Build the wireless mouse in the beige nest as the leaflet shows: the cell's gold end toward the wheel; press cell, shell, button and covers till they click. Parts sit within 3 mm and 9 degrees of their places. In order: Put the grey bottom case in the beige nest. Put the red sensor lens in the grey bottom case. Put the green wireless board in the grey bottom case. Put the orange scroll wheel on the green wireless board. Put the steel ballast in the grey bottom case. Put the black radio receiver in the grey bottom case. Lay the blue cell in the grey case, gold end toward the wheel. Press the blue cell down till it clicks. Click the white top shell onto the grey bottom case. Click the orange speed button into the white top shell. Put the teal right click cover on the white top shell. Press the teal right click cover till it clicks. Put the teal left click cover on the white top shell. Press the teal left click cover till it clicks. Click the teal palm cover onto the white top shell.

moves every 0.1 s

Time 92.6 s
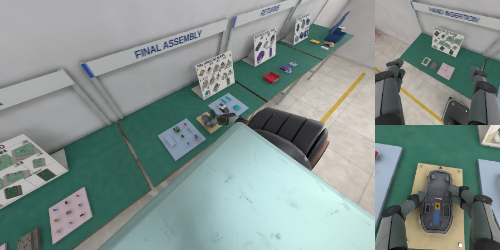C556 R540696395462576553571487570048t500467646i512529646m488535647e589607304 L387528217430568522541514590126t500575645i512426647m488426647e451504130 E458556

Ri500498500m500491499
hold
Rt500504499i500499500m500494499
Rt500501500i500501500m500498500
Rt500499500i500502500m500501500
Rt500498500i500504500m500502500
Rt500496500i500505500m500503500
Rt500495500i500505500m500504500
Rt500492500i500510500m500507500
Rt500494500m500504500
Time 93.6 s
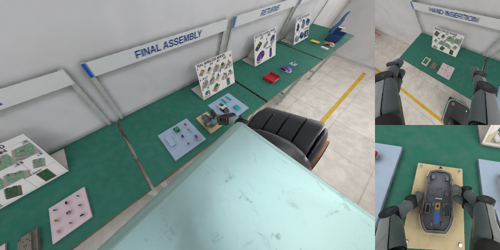C556 R540696395462576553571487570063t500459646i512537646m488542647e589607304 L387528217430568522541514590126t500575645i512426647m488426647e451504130 E458556

Rm500502500
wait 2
Ri500501501
hold
Ri500501500
hold
R500498500
R500491500
R498483499t500504500i500496500m500496500
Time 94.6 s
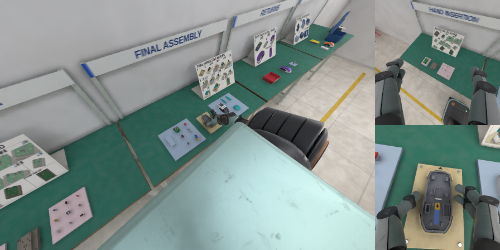C556 R540694395462576553571487570068t500457646i512542646m488542647e590606304 L387528217430568522541514590126t500575645i512426647m488426647e451504130 E458556

R488478498496499497500t500512500i500488500m500488500
R477479497493497493500t500512500i500488500
R467486498490496490500t500512500i500488500m500488500
R461494498488496488500t500512500i500488500m500487500
R457497497487496488500t500508500i500492500m500491500
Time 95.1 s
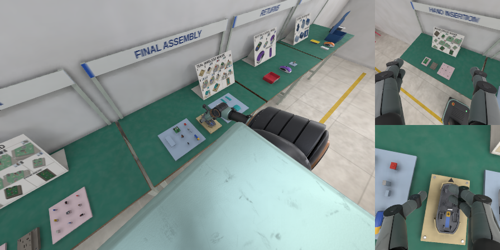C556 R530687394469585542566488574043t500470646i512529646m488530647e585607309 L387528217430568522541514590126t500575645i512426647m488426647e451504130 E458556

R456498496487495487500t500509498i500493499m500492498
R457498496487495487500t500503500i500498500m500496500
R458499496487496487500t500508498i500495499m500494498
R457499496486496487500t500517494i500487496m500486496
R457500496487495488500t500502500i500498500m500498500
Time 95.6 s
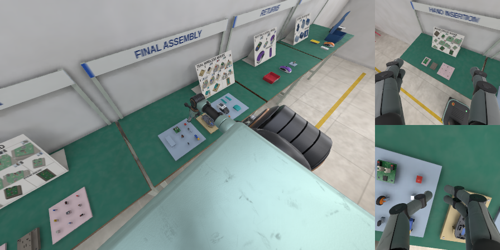C556 R505687392490598515557493582016t500484644i512518645m488517645e553618316 L387528217430568522541514590126t500575645i512426647m488426647e451504130 E458556

R463505497489496489500t500495502i500501501m500503501
R470511497491497491500
R483513497495498495500
R495511497498499498500m500501501
R502506498
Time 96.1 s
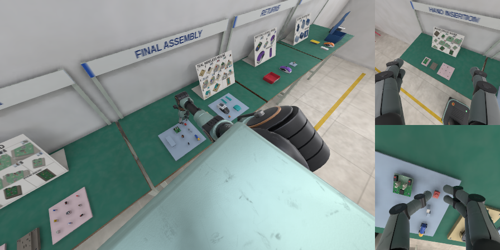C556 R493692390503600502552497586022t500480645i512519646m488519646e531614322 L387528217430568522541514590126t500575645i512426647m488426647e452504130 E458556

hold
hold
hold
R500499500
hold
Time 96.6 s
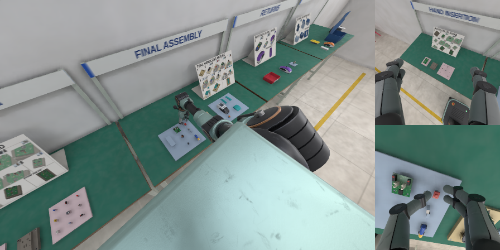C556 R493693390503600502551497586023t500480645i512519646m488519647e530614323 L387528217430568522541514590126t500575645i512426647m488426647e451504130 E458556

hold
hold
hold
hold
hold
R501499500
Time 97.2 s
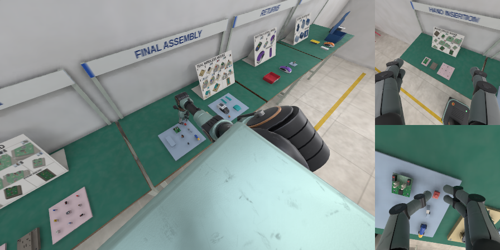C556 R493693390503600502551497586023t500480645i512519646m488519647e530614323 L387528217430568522541514590126t500575645i512426647m488426647e452504130 E458556

hold
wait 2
R501505498501498500500
R501510496501496500500
R501511496500496500500
R501509498
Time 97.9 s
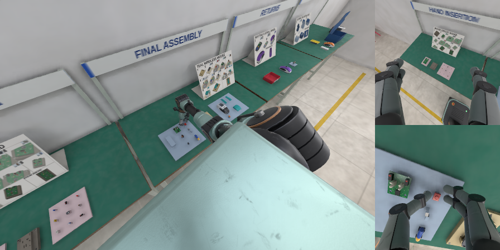C556 R493696390503600502548497588023t500480645i512519646m488519647e530614322 L387528217430568522541514590126t500575645i512426647m488426647e452504130 E458556

hold
hold
R500499500
Rt500504500i500497500m500495500
R500499499t500505500i500496500
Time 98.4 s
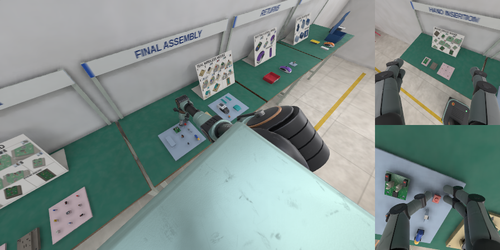C556 R493697390503600502548497588020t500481646i512518646m488518647e529614322 L387528217430568522541514590126t500575645i512426647m488426647e452504130 E458556

Rt500505500m500494500
Rt500505500i500496500m500494500
Rt500505500i500496500
Ri500496500
Rt500501499i500501500m500498499
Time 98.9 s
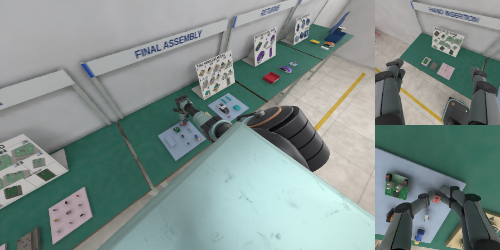C556 R493697390503600502548497588009t500487646i512513646m488513647e529614322 L387528217430568522541514590126t500575645i512426647m488426647e452504130 E458556

Rt500504498i500499499m500495498
Rt500505498i500498499m500494498
Rm500494498
hold
R501498500m500493498
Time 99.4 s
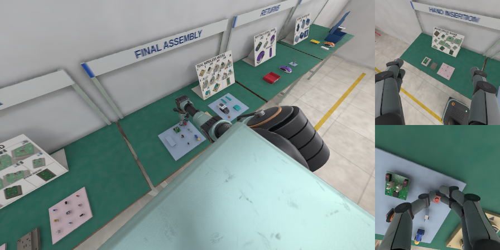C556 R493697389503600502548497588007t500488645i512511645m488512647e529614322 L387528217430568522541514590126t500575645i512426647m488426647e452504130 E458556

R501491500i500499500
R502483500
R511477501503500502500
R522477504506500504500
R536484506509499506500
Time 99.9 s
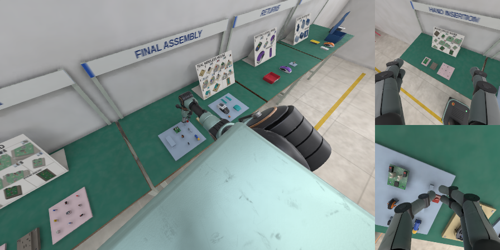C556 R499688391499600508548493588006t500488645i512510645m488512647e539617319 L387528217430568522541514590126t500575645i512426647m488426647e452504130 E458556

R546492508511499507500
R551498509512499508500
R551500509512498508500
R550500509513498508500
R547500509513498508500
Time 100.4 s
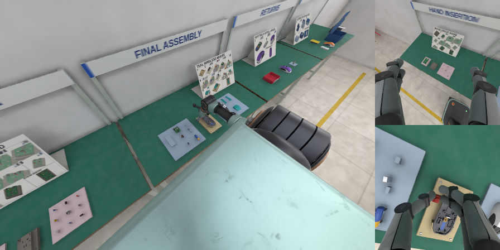C556 R525687397485594530547480586006t500488645i512510645m488512647e571614314 L387528217430568522541514590126t500575645i512426647m488426647e451504130 E458556

R542501508511499507500
R533503506508499506500
R521506503505499504500
R510508501503500502500
R503506500
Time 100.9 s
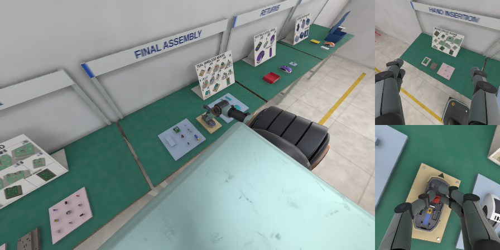C556 R537690399477589540548474584006t500488645i512510645m488512647e584606311 L387528217430568522541514590126t500575645i512426647m488426647e451504130 E458556

hold
hold
hold
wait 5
R499499499
hold
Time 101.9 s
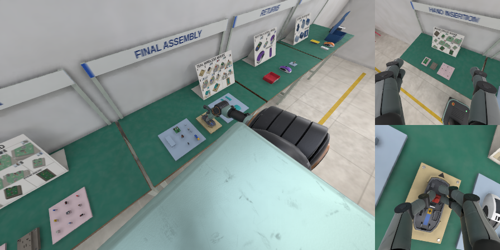C556 R537691399477589540548474584006t500488645i512510645m488512647e584607311 L387528217430568522541514590126t500575645i512426647m488426647e451504130 E458556

hold
hold
R499502499
R499505498501499499500
R499505498
R500503499m500492497
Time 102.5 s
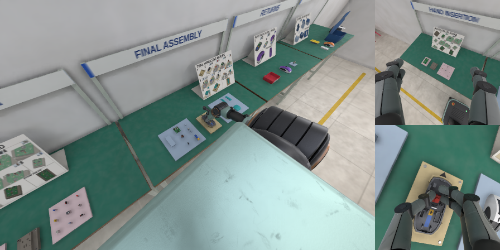C556 R537693399478589541547473584006t500488645i512510645m488512647e583608310 L387528217430568522541514590126t500575645i512426647m488426647e451504130 E458556

R500502500
hold
hold
hold
Rt500502499m500496498
Rt500499500m500499500
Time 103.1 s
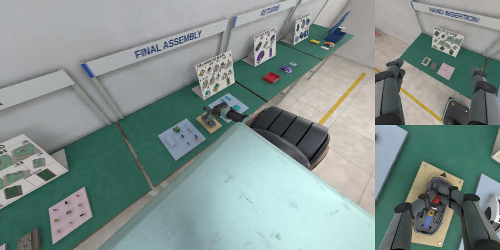C556 R537693399478589541547473584006t500488645i512510645m488513647e583609310 L387528217430568522541514590126t500575645i512426647m488426647e451504130 E458556

Rt500498500i500502500m500502500
Rt500497500i500503500m500503500
Rt500495500i500505500m500504499
Rt500493500i500506500m500506499
Rt500492501i500505501m500504499
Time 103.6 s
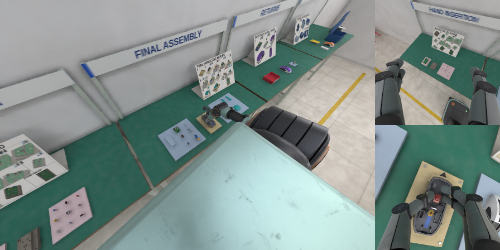C556 R537693399478589541547473584015t500485644i512515645m488518647e583609310 L387528217430568522541514590126t500575645i512426647m488426647e451504130 E458556

Rt500492502m500502500
Rt500492502i500502501
hold
Rt500493502
Rt500493502
Ri500501500
R500498499t500493503
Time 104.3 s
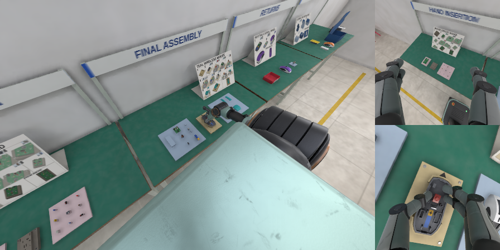C556 R537693399478588541547473584021t500481645i512518646m488519647e583608311 L387528217430568522541514590126t500575645i512426647m488426647e451504130 E458556

R499494499
R494493499
R488495499t500497501
R486498500t500501500
R488499500t500504499
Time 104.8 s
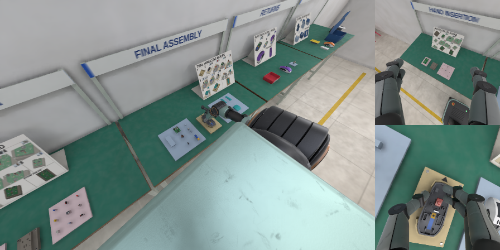C556 R533691399478589541547473584027t500475647i512518646m488519647e582609311 L387528217430568522541514590126t500575645i512426647m488426647e451504130 E458556

R493500500t500505498
R497500499
hold
Rt500501500
hold
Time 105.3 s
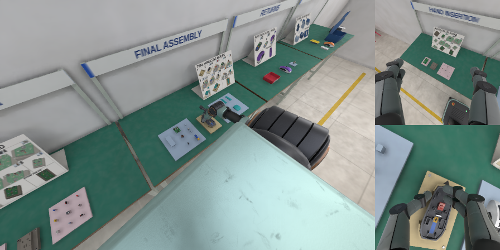C556 R531691399478589541547473584021t500480645i512518646m488519647e580610310 L387528217430568522541514590126t500575645i512426647m488426647e451504130 E458556

hold
R502504499
R504508498
R504506497
R503502496
R503500495
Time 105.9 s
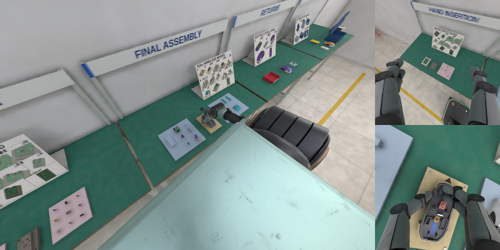C556 R532694398478589541547473584021t500480646i512518646m488519647e580611309 L387528217430568522541514590126t500575645i512426647m488426647e451504130 E458556

R503499495
hold
hold
R499495501
R498491502
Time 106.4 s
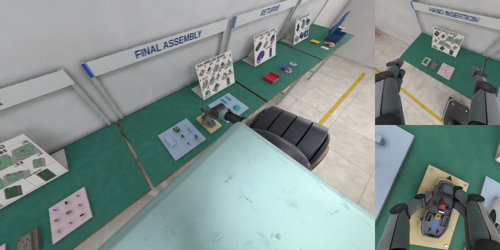C556 R533693397478589541547473584021t500480646i512518646m488519647e581610309 L387528217430568522541514590126t500575645i512426647m488426647e451504130 E458556

R499489501
R499490500
R500494499
R500497499
hold
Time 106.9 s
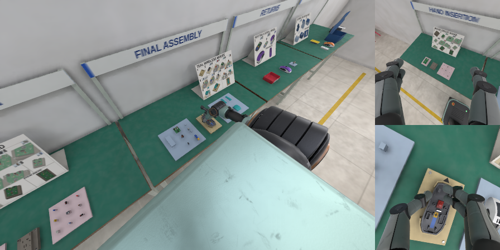C556 R533689397478589541547473584021t500480646i512518646m488519647e583608310 L387528217430568522541514590126t500575645i512426647m488426647e451504130 E458556

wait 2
Rt500497501i500503501m500502501
Rt500484505i500516505m500515504
Rt500466505i500535505m500532504
Rt500452500i500548500m500548500
Rt500462496i500538496m500539496
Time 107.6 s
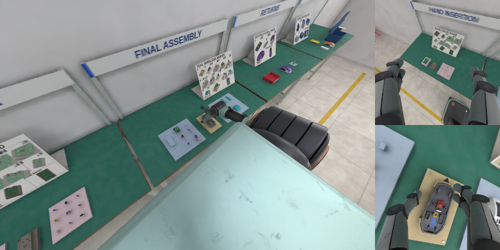C556 R533689397478589541547473584080t500451651i512548652m488547652e583608310 L387528217430568522541514590126t500575645i512426647m488426647e451504130 E458556

Rt500477495i500526495m500527495
Rt500489496
Ri500506498
hold
Rt500503500i500497499m500498499
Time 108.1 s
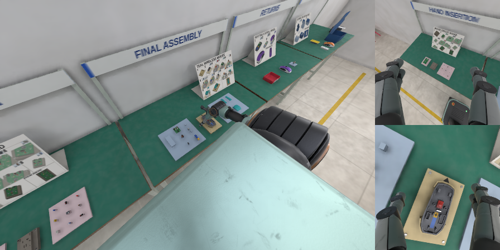C556 R533689397478589541547473584126t500426646i512574647m488573647e583608310 L387528217430568522541514590126t500575645i512426647m488426647e451504130 E458556

R496496498499501500500t500514500i500488500m500489500
R489493495498503500500t500513500i500488500m500489500
R478494491495505499500t500510500i500489500m500489500
R469497488492507498500t500506499i500489499m500490499
R460498485490510497500t500505500i500489500m500490500
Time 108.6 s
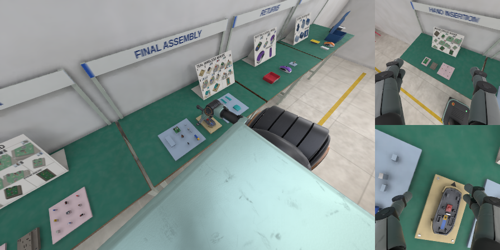C556 R524688394482592536552478582101t500440646i512559647m488559647e577612310 L387528217430568522541514590126t500575645i512426647m488426647e451504130 E458556

R455499482489511496500t500504500i500488500m500489500
R453498481488511496500t500505500i500487498m500488499
R454498482488511497500t500507500i500488494m500489496
R455499482488512497500t500508500i500488489m500488491
R455500481488512496500t500509499i500488486m500487485
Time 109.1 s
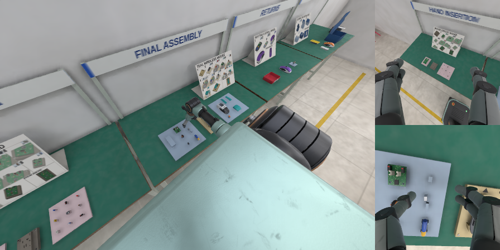C556 R501688384493598518568492573074t500449646i512539641m488541643e551622310 L387528217430568522541514590126t500575645i512426647m488426647e452504130 E458556

R454500481489511496500t500509496i500496493m500490487
R457501483489510497500t500509492i500496494m500497493
R465507486491509498500t500509489m500499497
R477514490494506498500t500510488i500500499m500501500
R488515494497503499500t500511496i500497499m500495498
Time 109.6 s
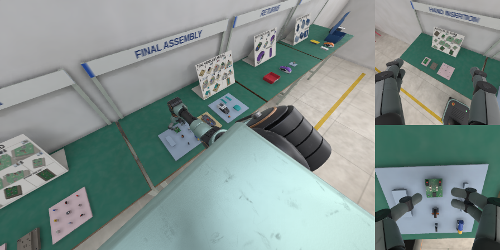C556 R481691376500600501579499561050t500464635i512531631m488532631e528620312 L387528217430568522541514590126t500575645i512426647m488426647e452504130 E458556

R496511497t500497503i500500499m500499500
R501506499t500499500i500499499
Rt500502497i500498499m500499500
Rt500511495i500492498m500493498
Rt500502496i500501500m500501500
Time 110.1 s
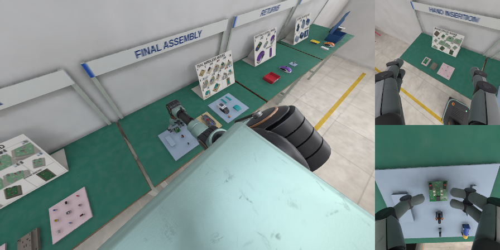C556 R480695375500600500580500560042t500469632i512529630m488529630e525619313 L387528217430568522541514590126t500575645i512426647m488426647e451504130 E458556

hold
hold
hold
Rt500499500
hold
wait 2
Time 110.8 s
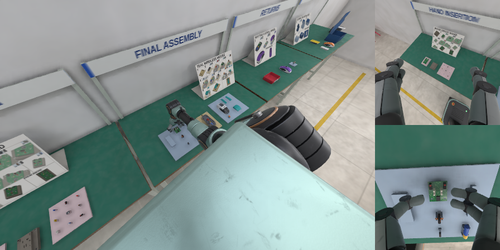C556 R480695375500600500580500560046t500468630i512531630m488531630e526619313 L387528217430568522541514590126t500575645i512426647m488426647e452504130 E458556

R501506500
R501512501
R501514500499501501500
R501511499
R501506499500500500500
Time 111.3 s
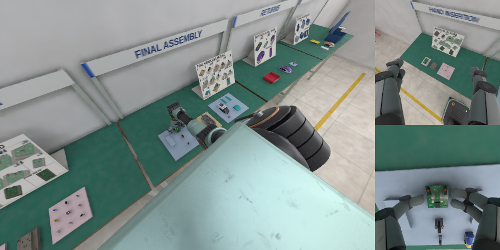C556 R480701376500600499580501560046t500468630i512531630m488531630e524618314 L387528217430568522541514590126t500575645i512426647m488426647e452504130 E458556

hold
hold
Rt500506500i500496500m500496500
Rt500507500i500489500m500490500
Rm500490500
Ri500495500m500495500
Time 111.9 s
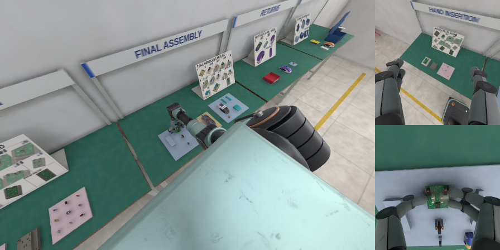C556 R480701376500600500580500560035t500473630i512525631m488525631e524618314 L387528217430568522541514590126t500575645i512426647m488426647e452504130 E458556

Rt500499500i500501500m500501500
Rt500502498i500500499m500500499
hold
Rt500504498i500497499m500497499
hold
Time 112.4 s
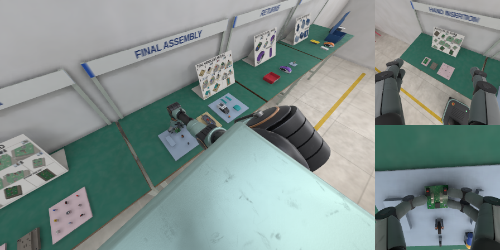C556 R480701376500600500580500560034t500473629i512524630m488524630e524618314 L387528217430568522541514590126t500575645i512426647m488426647e452504130 E458556

hold
Rt500503500
R501500500
hold
hold
R502491500
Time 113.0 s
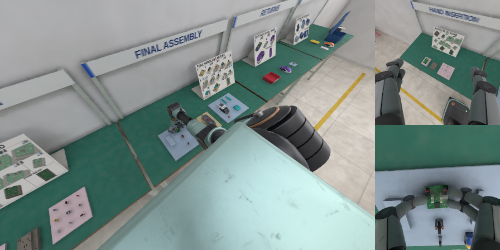C556 R480700376500600499580500560033t500474630i512524630m488524630e524618314 L387528217430568522541514590126t500575645i512426647m488426647e452504130 E458556

R503482501
R511475505
R523474509
R536482515
R547493519
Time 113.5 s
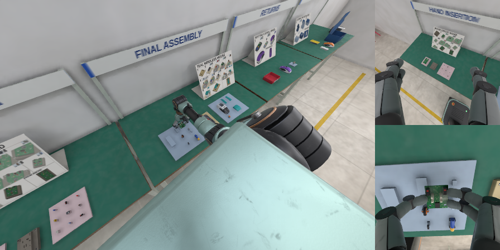C556 R491690381500600500580500560033t500474630i512524630m488524630e533619315 L387528217430568522541513590126t500575645i512426647m488426647e452504130 E458556

R551498521
R551499522
R551499522
R552499522501500500500
R551499521
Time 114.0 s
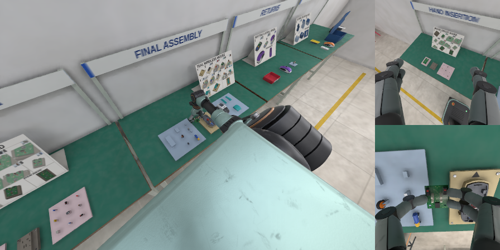C556 R518690393500600500580500560033t500474630i512524630m488524630e551615322 L387528217430568522541514590126t500575645i512426647m488426647e451504130 E458556

R550499521
R544501518500499499500
R537502515
R524505509
R512506504501500500500
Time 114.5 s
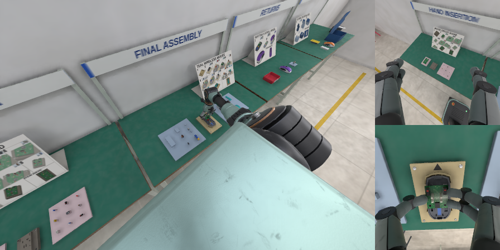C556 R537691400501600500579500561033t500474630i512524630m488524630e557608328 L387528217430568522541514590126t500575645i512426647m488426647e451504130 E458556

R504505500
hold
hold
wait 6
R500498499
hold
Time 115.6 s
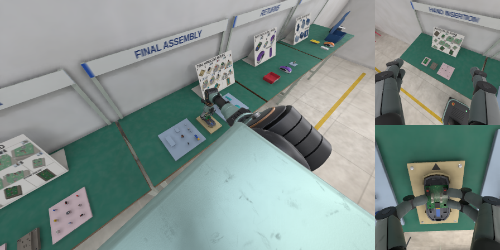C556 R538693401501600500579499561033t500474630i512524630m488524630e557608328 L387528217430568522541514590126t500575645i512426647m488426647e451504130 E458556

hold
hold
R500502499
R500506498
R500506498
R500504499
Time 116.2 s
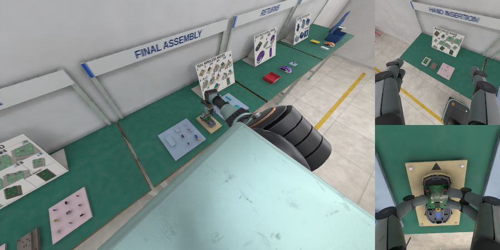C556 R538695400501600500579499561033t500474630i512524630m488524630e556609328 L387528217430568522541514590126t500575645i512426647m488426647e451504130 E458556

R500502500500500500500
hold
hold
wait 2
Rt500502499i500499500m500499500
Rt500501500i500501500m500499500
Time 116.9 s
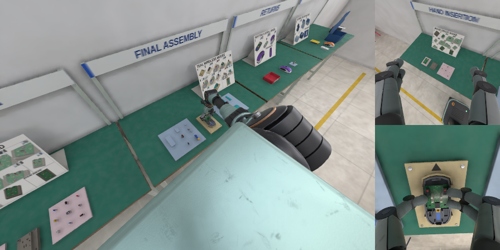C556 R537696401501600500579499561033t500474630i512524630m488524630e555609328 L387528217430568522541514590126t500575645i512426647m488426647e451504130 E458556

Rt500498500i500502500m500502500
Rt500497500i500503500m500503500
Rt500495500i500504500m500505500
Ri500504500
Rm500503500
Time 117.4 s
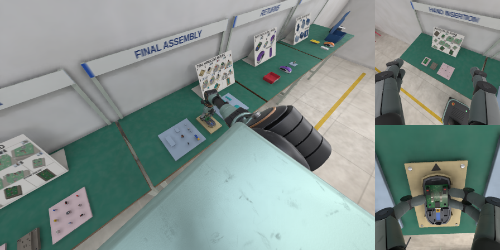C556 R537696401501600500579499561042t500469630i512528631m488528630e555609328 L387528217430568522541514590126t500575645i512426647m488426647e451504130 E458556

Ri500502500m500502500
hold
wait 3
R500490498
R498481497500498500500t500505500i500496500m500496500
R491478492500490501500t500505499i500498500m500498500
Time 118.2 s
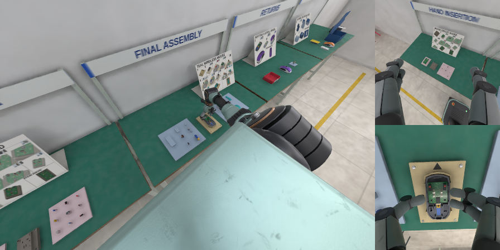C556 R537691400501600500578499563041t500471630i512528631m488528630e558609327 L387528217430568522541514590126t500575645i512426647m488426647e451504130 E458556

R484482484501481502500t500511497i500493498m500493498
R478488479501474502500t500501499i500498500m500499500
R476495477501472502500t500506498i500493498m500493498
R475499477501472502500t500497501i500500501m500500501
R475500478501472502500t500502499i500497499m500497499
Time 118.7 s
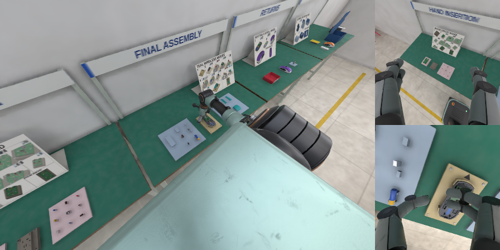C556 R524687389497600502539499592030t500476628i512523630m488523630e563613320 L387528217430568522541514590126t500575645i512426647m488426647e451504130 E458556

R475500478501471502500t500497501i500502501m500502501
R475499478501471502500t500498501i500502501
R475499477501471502500m500502501
R475499477501472502500
R476499478500472502500
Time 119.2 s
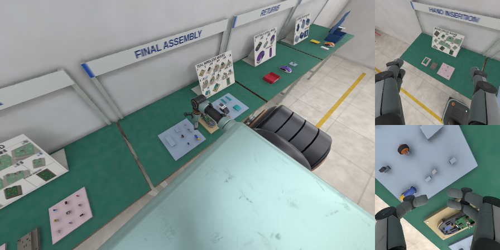C556 R511687377493600501487498599033t500474629i512525631m488525630e561618313 L387528217430568522541514590126t500575645i512426647m488426647e451504130 E458556

R475500477499471502500
R475499478499472502500
R475499478499471503500
R475499479500471503500
R476501478500472502500
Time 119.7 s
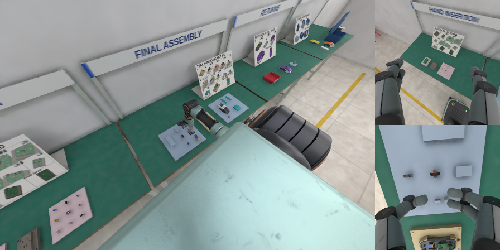C556 R497687366489599495438497578034t500474629i512525631m488525630e553623307 L387528217430568522541514590126t500575645i512426647m488426647e451504130 E458556

R477505479499474502500
R479509482499476502500
R488512489500485501500
R496512495500494501500
R500507498
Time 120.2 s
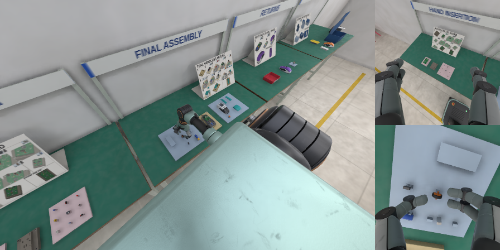C556 R490692359489599491418496557034t500474629i512525631m488525630e545625302 L387528217430568522541514590126t500575645i512426647m488426647e452504130 E458556

R501502500
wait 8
R501499500
hold
hold
hold
